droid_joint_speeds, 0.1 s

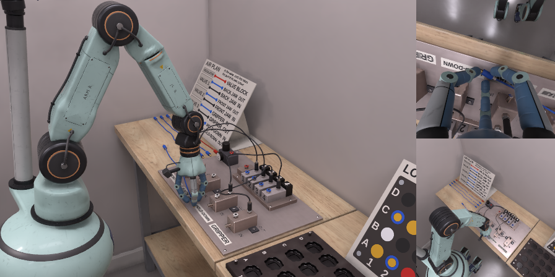R joints 13 15 132 -15 27 -64, 306 -116 22, -6 -14 -99, 42 89 -15, 22, tips 0 -19 147, 17 9 147, -17 9 147. Torso joints 255. Camera -279 -1015 755, 53 73 -44, 81 -59 -2

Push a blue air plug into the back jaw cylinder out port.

[-0.01, 0.03, 0.00, -0.02, -0.02, 0.02, 0.85, 0.000, 0.000, 0.000, 0.000, 0.000, 0.000, 0.000, 0.000, 0.000, 0.000]
